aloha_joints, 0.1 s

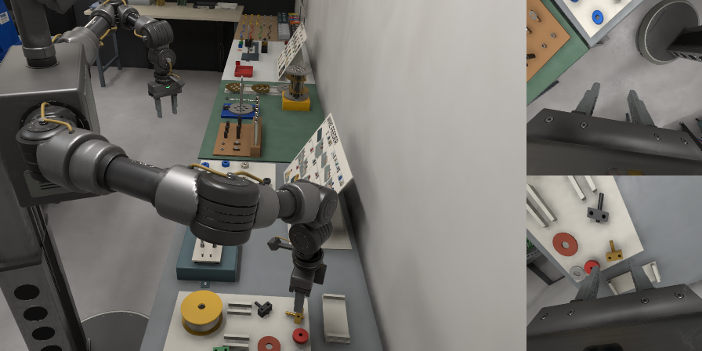R joints 93 49 -115 81 -67 6 -21, 545 -453 934, 0 0 -100, 60 80 0, 50. L joints 122 66 -122 136 -79 7 88, 360 400 1063, 0 0 -100, -94 -34 0, 50. Torso joints 822. Camera 212 -1030 1705, 30 78 -54, 94 -33 4
[2.127, 1.146, -2.130, 2.379, -1.382, 0.121, 1.531, 0.46, 1.615, 0.855, -2.011, 1.405, -1.175, 0.099, -0.363, 0.45, 0.822]

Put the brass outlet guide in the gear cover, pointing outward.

[2.127, 1.145, -2.130, 2.380, -1.382, 0.121, 1.533, 0.46, 1.575, 0.844, -2.014, 1.380, -1.142, 0.084, -0.373, 0.48, 0.822]
